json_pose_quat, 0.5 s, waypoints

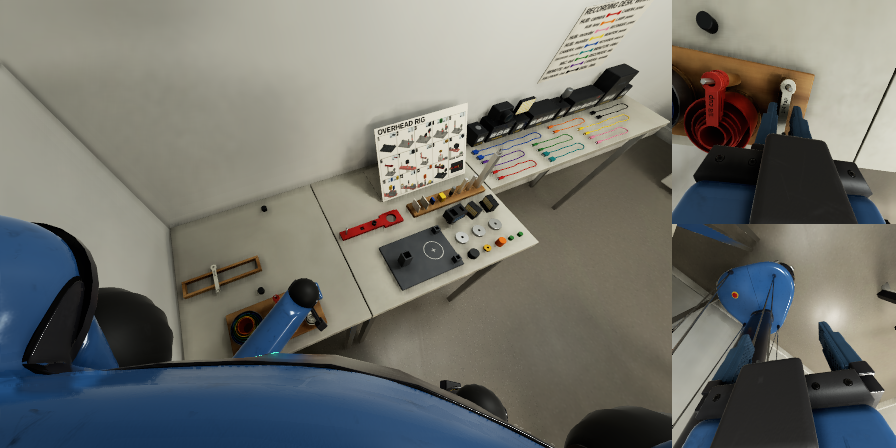R 123 -215 174, 0 0 -100, 0 -100 0, 94. L 329 166 68, 21 15 -97, 57 -82 0, 21. Base. Head 12 58. Camera 97 14 927, 52 11 -85, 21 -98 0
{"right": {"position": [0.123, -0.215, 0.174], "rotation": [0.000, 1.000, 0.000, 0.000], "gripper": 0.094}, "left": {"position": [0.329, 0.166, 0.068], "rotation": [0.039, -0.945, -0.299, -0.126], "gripper": 0.021}, "base": [0.000, 0.000, 0.000], "head": [0.209, 1.011]}

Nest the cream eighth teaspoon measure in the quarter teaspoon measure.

{"left": {"position": [0.336, 0.177, 0.090], "gripper": 0.030}}
